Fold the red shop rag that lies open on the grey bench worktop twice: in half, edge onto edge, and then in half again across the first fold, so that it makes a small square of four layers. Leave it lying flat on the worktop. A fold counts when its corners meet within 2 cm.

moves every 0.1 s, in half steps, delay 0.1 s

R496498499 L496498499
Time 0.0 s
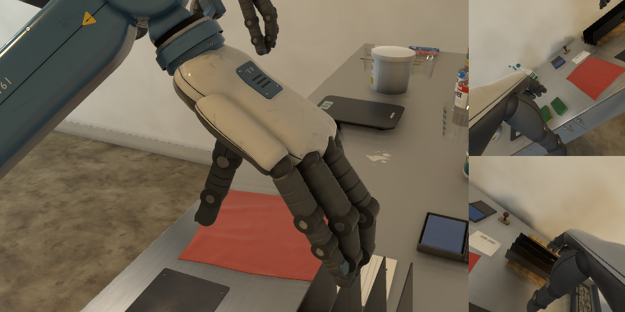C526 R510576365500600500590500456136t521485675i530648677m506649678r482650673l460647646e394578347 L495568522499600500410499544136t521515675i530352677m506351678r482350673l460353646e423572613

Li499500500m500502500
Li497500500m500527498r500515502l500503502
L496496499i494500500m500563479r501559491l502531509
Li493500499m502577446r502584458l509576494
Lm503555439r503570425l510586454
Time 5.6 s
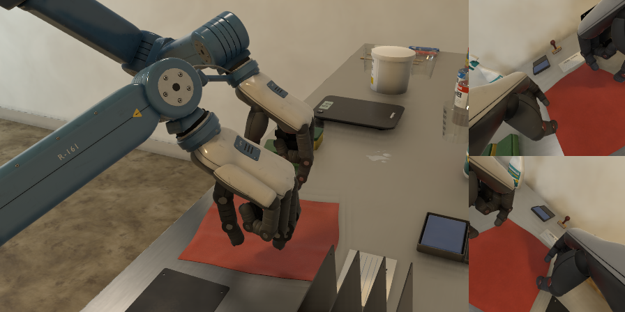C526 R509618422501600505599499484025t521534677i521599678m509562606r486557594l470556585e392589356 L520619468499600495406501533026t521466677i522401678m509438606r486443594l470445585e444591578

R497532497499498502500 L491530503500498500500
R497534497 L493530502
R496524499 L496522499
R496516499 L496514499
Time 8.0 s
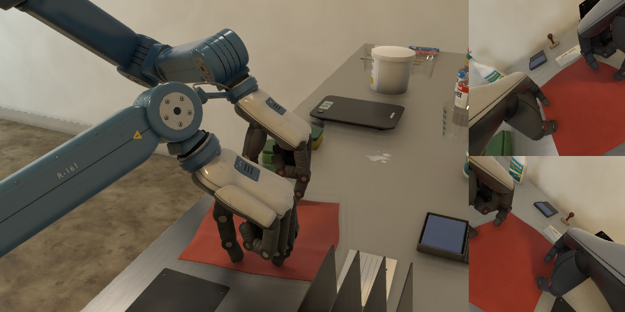C526 R509626421501600505599500485025t521534677i522598678m509562605r486557594l470556585e389592357 L519627469497600495406499533023t521464676i522403678m509438604r486443593l470444584e441594578

Ri499503500 Lt500495499i500503499m500500495r500500496
Ri499504500 Lt500499500m500500495r500500496l501499496
Li499498501r500499496
Lt500501501
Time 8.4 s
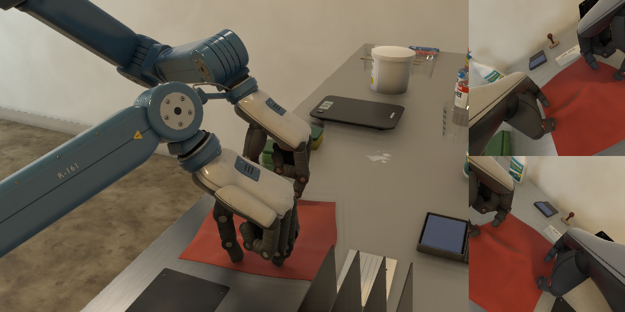C526 R509626421501600505599500485025t521534677i521598678m509562606r486557594l470556585e390592357 L519627469497600495405499533017t522460676i522406677m509438597r486443587l470443578e441594578

Lt500502501i500498501m500500501r499499500l500500501
Lt500501500i500499500m500500503r499500502l500501502
L498506499502500501500m500500504r500500503l500501503
Ri499504501 L498508499r500500503
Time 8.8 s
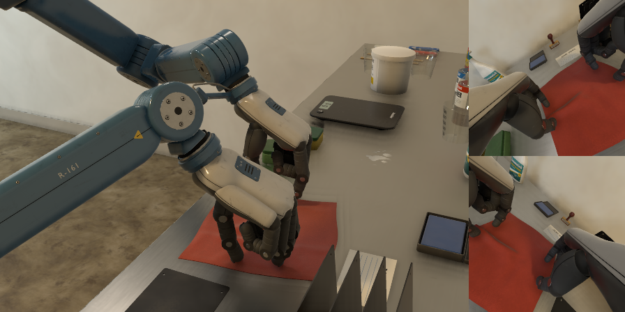C526 R509626421501600505599500485025t521534677i521599678m509562606r486557594l470556585e390592357 L519627469498600495405499533017t522460676i522405678m509439599r486443588l470443580e441594579

Lt500501501m499500503l501500502
Lr500500502
hold
Lm500499501
Ri499505500 Ll500501501
L497508501500500500500
Lm500500501r500500501
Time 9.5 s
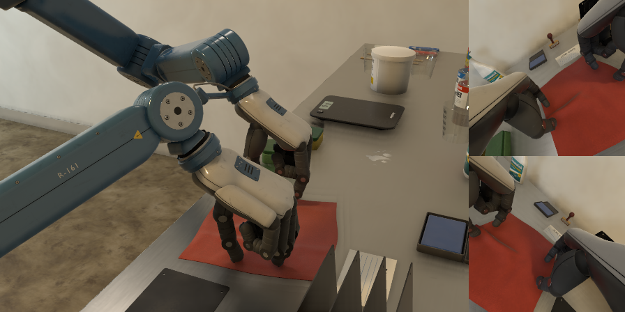C526 R509626421501600505599500485025t521534677i521599678m509562606r486557594l470556585e390592357 L519627469497600496405499533017t521460676i522405677m509438602r486443591l470444582e441594578

Ri500504501
Rt500503500i500499500m500500499r500500499l500500499
Rt501507499i501495499m500500496r500500496l500500497
Rt501509499i501492499m500499495l501500496 L497508501502500501500
R496506499i501493499m500500495r500500496l501501496
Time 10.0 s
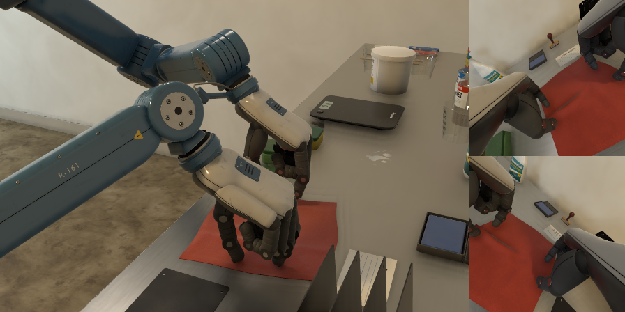C526 R509626421501600505599500485024t521536676i521599678m509562604r486557592l470556584e390592357 L519627469497600495406499533017t522460676i522405677m509439603r486443592l470445583e441594578

R496506499t500503500i500497500m500500495r500500496l501501496
Rm500500496r500500496 L496508501500500500500
Rt499499500i499501500m500500496r500501496l500501497
Rm500501498
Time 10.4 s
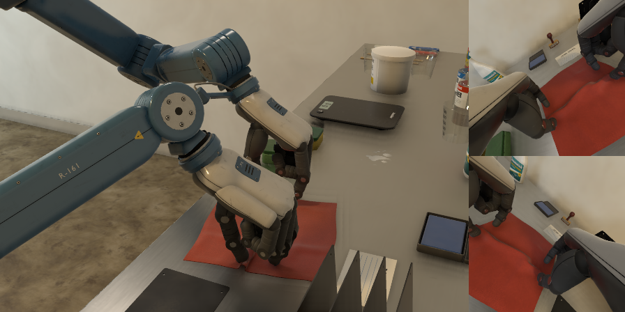C526 R509626421500600505599500485014t522542676i522593677m509561597r486557586l470557578e390592357 L519627469497600496406498533017t522460676i522405677m509439603r486443592l470445583e441594578

Rt500498501i500501501m500501500r499501500l500500501
Ri500502501m500500503r499500502
Rt500497501m500500504r500500503l501499503
Rt500502500i500498500m500500504r500500503l501499503 Lt500497499i500503500
R498508499t501514497i502486497m500500501r500500501l501500501 Lt501486496i502515497m500500498r500499498l500499498
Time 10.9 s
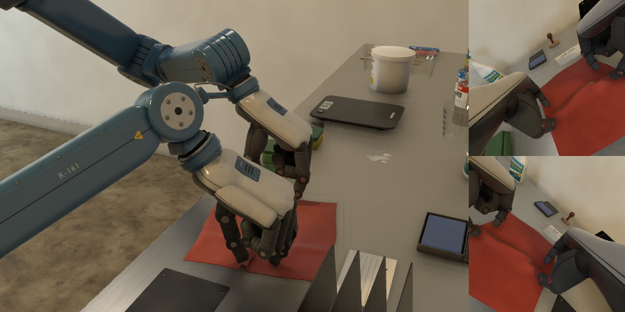C526 R508626421501600505599500485015t522542676i522593677m509562599r486558588l470557579e390592357 L519627469497600496406498533017t522460676i522405677m509439603r486443592l470445583e441594578

Rt502527492i504473492m500500498r500501498l500501498 Lt502473492i504527492m500500496r500500496l501499496
Rt503533487i505467487m500500496r500501496l500501497 Lt503468488i505534487m500500495
Rt502524490i503477490m500500496r500501496l501501497 Lt502476491m500500496r500500496l501499497
Rm500500496r500501496l501501497 Lt502479492i503520492m500500496r499499496l501499497
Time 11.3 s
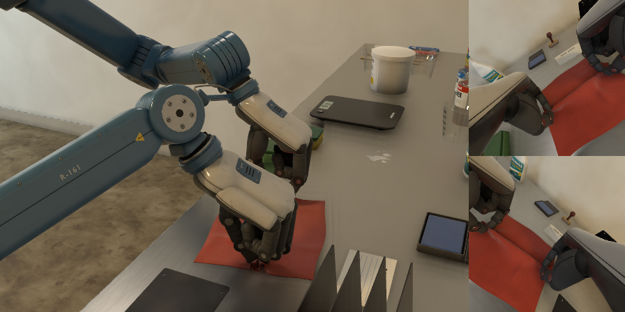C526 R509627421500600505599501485000t523557672i525577673m509562597r486558586l469557578e389592357 L519628469497600496406498533000t523443672i524423673m509439599r486443589l470444580e441594578

Rt503523491i504478491m500500496r500501496l500501497 Lt503478492m500500496r499499496l500499497
Rt503524490i504477490m500500496r499501496l500501497 Lt503477491i504522491m500500496r500499496l500499497
Rt503525490i505476490m500501496r499501497l500501497 Lt503475490i505524489m500500496r500499496l500499497
Rt503526489i505475489r499502498 Lt503475490i505525489m500499496r500499496l500499497
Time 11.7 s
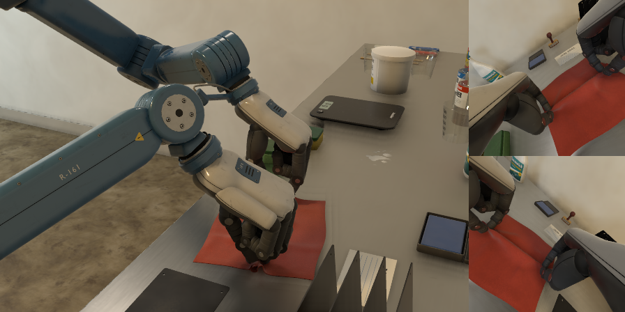C526 R509627422500600505599500485000t522558673i524577674m509562592r486559581l469559574e389592357 L519628469497600496406498533000t522442672i524423674m509438594r486442583l469442575e441594578

Ri504474489m500502498 Li505526489r499499497
R496502499t503523490i499476489 Lt503474489m500499497r499498498l500499498
R497496497r500501499 L499498502t503473489i505527488m500499498
R497480497499502497500t507524490i505475488 L500482500501500498500t503472488r500498499
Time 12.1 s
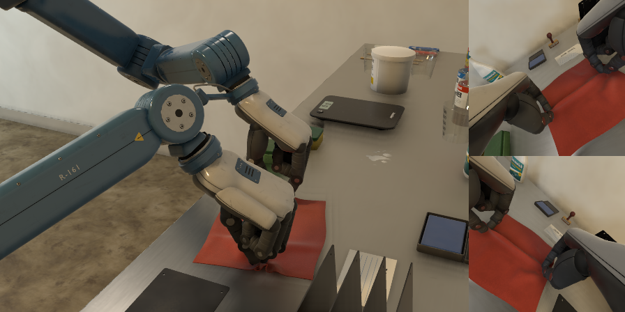C526 R508627421501600505599500485000t518562672i525574674m510564589r485561580l469560573e389592357 L519628469497600496406498533000t522442673i524423675m509437590r486440580l469441572e441594578

R496460499 L500462500499500496500t503471488i505528487
R496448499t507525489i503474487 L498446499i505529486
R496450501 L496448501t503470487
R496470501 L496470499i505530486
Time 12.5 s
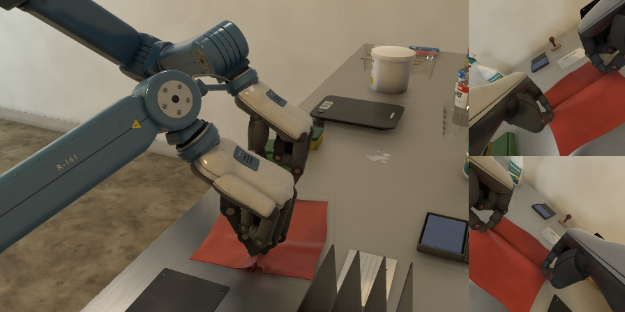C526 R509621421502600505599499484000t517562672i524574675m510564589r486561579l469560572e390590356 L519622469499600495406500533000t523442674i525423676m509436589r486439579l469440572e442592579

Rt504493504i497507503m499498516r500496515l501496512
Rt504495504i498505503
Rt504496504 Lt504468486i506530485
Rt502501502i500498501m500500504r500500503 L496496499
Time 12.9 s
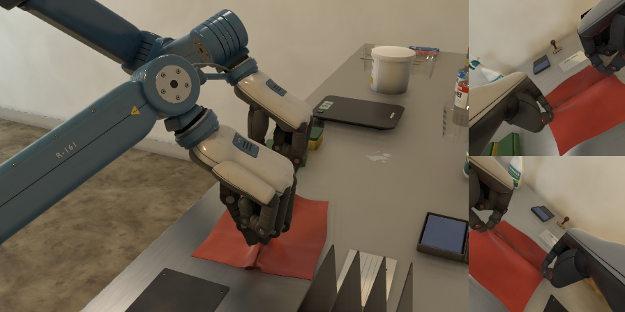C526 R508617421502600505599499484000t520557676i523579678m509562604r486557593l470555583e392589356 L519618469498600495406500533000t521443675i523424676m509436589r486439579l469440572e444591578

Ri500496500
Rt500502500i500495500 Li506531485
Rt501509497i501491497m500500499r500500499 L498498499
Rt502524491i504477491m500500496r500500496l501501497
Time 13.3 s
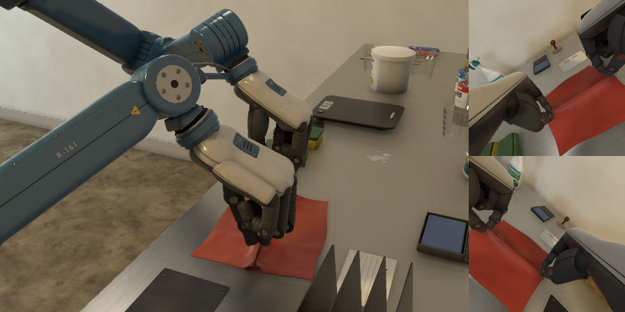C526 R508617421502600505599499484000t521558677i523577679m509562606r486557594l470556584e392589356 L519618469499600495406500533000t521443675i524424676m509436589r486439579l469440572e444591578

Ri504479491m500499495l501501496 Lt504467485
Rt501514495i502488495m500500495r500500496l502501496
Rt501505498i501496499m500500495r500500496l501501496
Rt501502499i501499500m500500496r500500496
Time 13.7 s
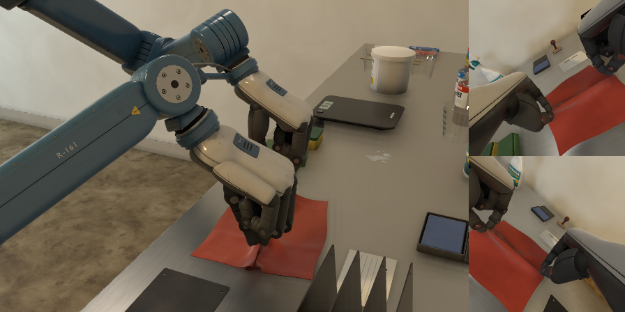C526 R508617421502600505599499484000t521560676i524575678m509561601r486557590l470557581e392589356 L519618469498600495406500533000t522443675i524424676m509436589r486439579l469440572e444591578

Rt501501499m500500496r500501496l500500497
Rm500501497r500501497l500501498
Ri500498499r500502498l500500499
Ri500498499m500501500r499501500
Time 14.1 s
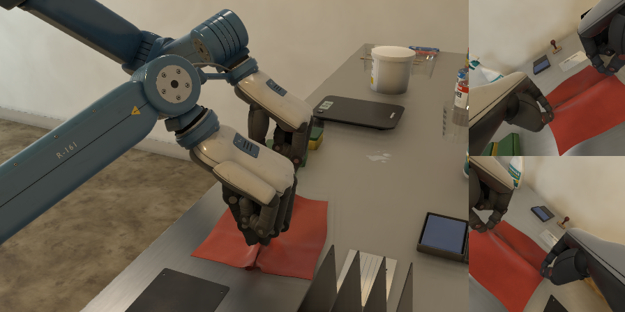C526 R508617421502600505599499484000t521558676i524577678m509563595r486558584l470558576e392589356 L519618469498600495406500533000t522443675i524424676m509436589r486439579l469440572e444591578

Rt500503499m500500501l500499501
hold
Rm500499501r500500501
hold
Rm500500501
hold
